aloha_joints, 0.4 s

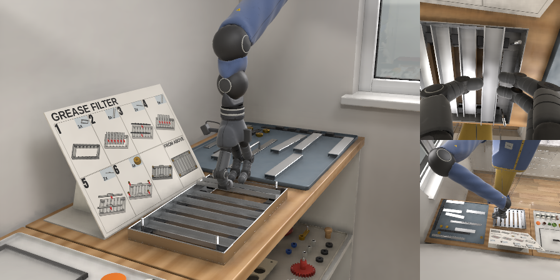R joints 99 16 -126 109 -56 -2 -96, 648 -9 37, 0 0 -100, 10 -99 0, 26, tips 0 -24 158, 15 25 161, -15 24 161. Torso joints 847. Base. Camera 56 973 488, 54 -80 -28, -83 -56 -1
[1.732, 0.274, -2.197, 1.904, -0.975, -0.035, -1.675, 0.17, 0.000, -0.024, 0.158, 0.015, 0.025, 0.161, -0.015, 0.024, 0.161, 0.847, 0.000, 0.000, 0.000]

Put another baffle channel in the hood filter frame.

[1.691, 0.286, -2.171, 1.892, -0.999, -0.068, -1.700, 0.08, 0.000, -0.016, 0.154, 0.015, 0.019, 0.158, -0.015, 0.017, 0.158, 0.850, 0.000, 0.000, 0.000]
